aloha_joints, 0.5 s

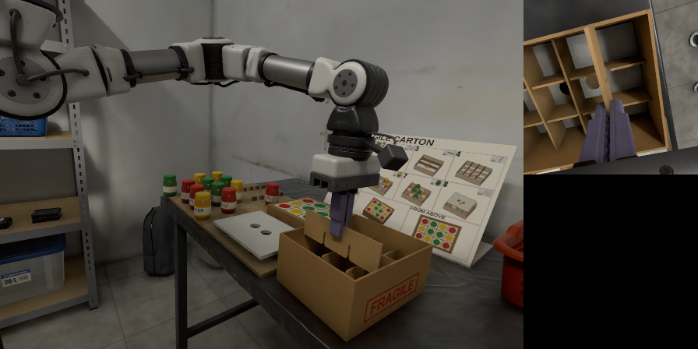R joints -14 106 100 103 76 78 6, 646 -298 127, 0 0 -100, -100 4 0, 2. Torso joints 598. Base. Camera 300 -546 302, 58 79 -22, 81 -58 6
[-0.247, 1.844, 1.737, 1.793, 1.333, 1.357, 0.112, 0.02, 0.598, 0.000, 0.000, 0.000]

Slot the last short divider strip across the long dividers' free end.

[-0.246, 1.827, 1.758, 1.798, 1.355, 1.338, 0.107, 0.00, 0.598, 0.000, 0.000, 0.000]
